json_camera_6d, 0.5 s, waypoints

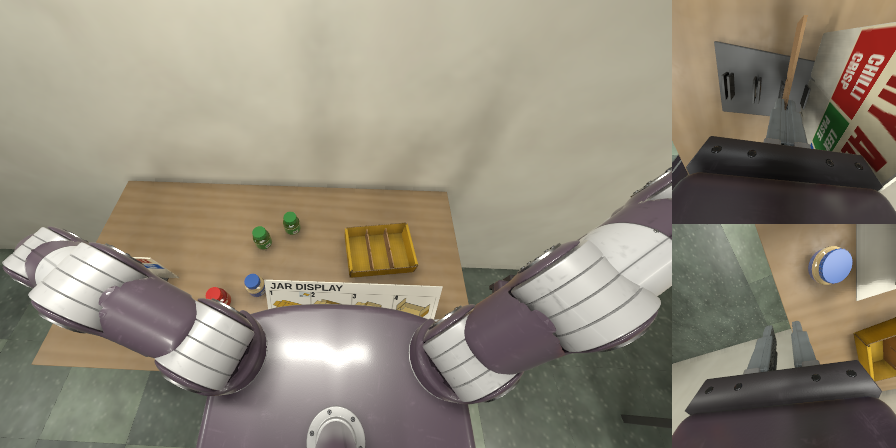R 419 217 741, 0 51 86, -98 -16 9, 24. L -624 180 854, 0 43 90, 4 -90 43, 3. Base. Camera 909, 0 -51 -86
{"right": {"position": [0.419, 0.217, 0.741], "rotation": [-0.184, 0.848, -0.497, -0.983, -0.159, 0.094], "gripper": 0.024}, "left": {"position": [-0.624, 0.180, 0.854], "rotation": [-0.999, -0.040, 0.018, 0.044, -0.901, 0.432], "gripper": 0.003}, "base": [0.000, 0.000, 0.000]}

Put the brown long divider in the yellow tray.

{"right": {"position": [0.418, 0.217, 0.740], "rotation": [-0.184, 0.848, -0.497, -0.983, -0.159, 0.093], "gripper": 0.024}, "left": {"position": [-0.624, 0.176, 0.842], "rotation": [-0.999, -0.039, 0.019, 0.044, -0.901, 0.432], "gripper": 0.006}, "base": [0.000, 0.000, 0.000]}
